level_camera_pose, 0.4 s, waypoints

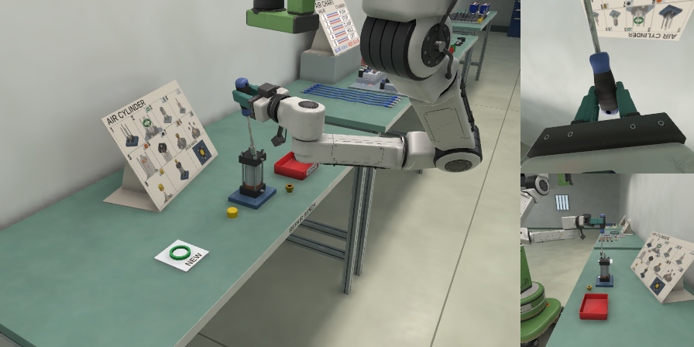R -41 341 1132, -66 -4 75, -73 22 -64, 33. Base. Camera 684, 0 45 89, 100 -1 0
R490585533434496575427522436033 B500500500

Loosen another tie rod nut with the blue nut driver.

R490586534434496575427523436001
